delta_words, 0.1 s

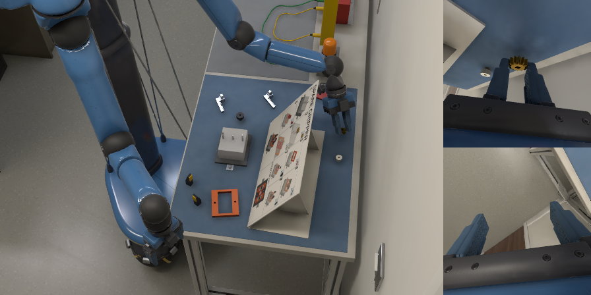R -245 1525 729, 0 100 0, 66 0 76, 94. L 320 1645 1212, 19 82 -53, 93 2 36, 26. Base. Camera 1682, -5 82 57, 100 6 0

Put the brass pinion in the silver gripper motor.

R left 1 tipaway 0 L left 33 up 16 away 31 tipnear 1 ccw 9 tipleft 5 close 26 B500500500
